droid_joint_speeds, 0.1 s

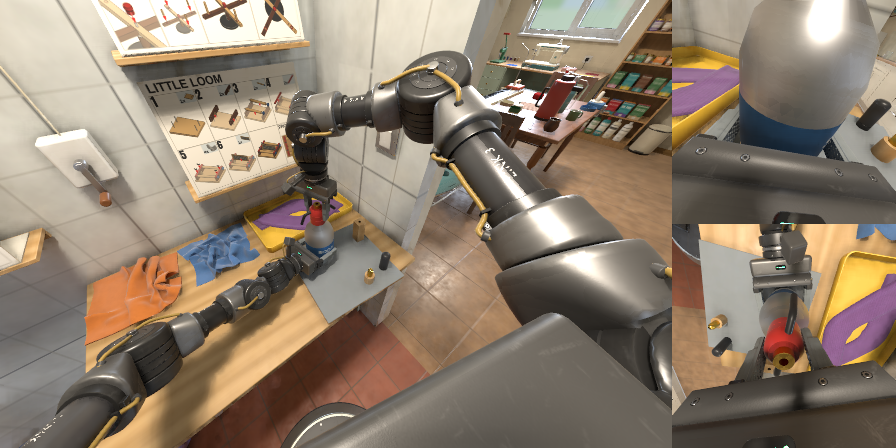R joints 108 13 -118 76 -71 23 26, 610 -164 219, 0 0 -100, 80 60 0, 48. L joints 50 3 -88 60 8 5 -126, 616 -174 65, 46 -87 -17, -89 -46 0, 92. Torso joints 789. Base. Head -22 45. Camera 125 -30 668, 66 -26 -70, -37 -93 0

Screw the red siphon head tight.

[-0.06, 0.01, 0.13, -0.05, -0.12, -0.07, 0.64, 0.59, 0.00, 0.00, 0.00, 0.01, 0.00, 0.00, 0.00, 0.27, 0.000, 0.000, 0.000, 0.00, 0.00, 0.00]
